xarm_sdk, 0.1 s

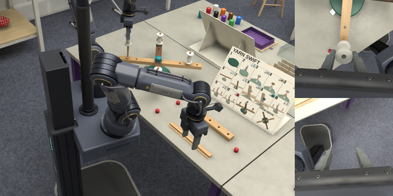R 207 -476 313, 0 0 -100, 0 -100 0, 58. L 319 352 261, 0 0 -100, -48 -88 0, 41. Base. Camera -362 -1153 1260, 36 66 -66, 90 -43 7
right.set_servo_cartesian([207.1, -475.9, 313.3, 180.0, 0.0, 0.0])
right.set_gripper_position(446)
left.set_servo_cartesian([319.3, 351.9, 261.2, 179.8, 0.0, -28.9])
left.set_gripper_position(314)
base.move(0.0, 0.0, 0.0)

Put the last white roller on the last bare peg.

right.set_servo_cartesian([207.1, -476.0, 313.3, 180.0, 0.0, 0.0])
left.set_servo_cartesian([319.5, 350.6, 254.4, 179.8, 0.0, -28.9])
left.set_gripper_position(260)
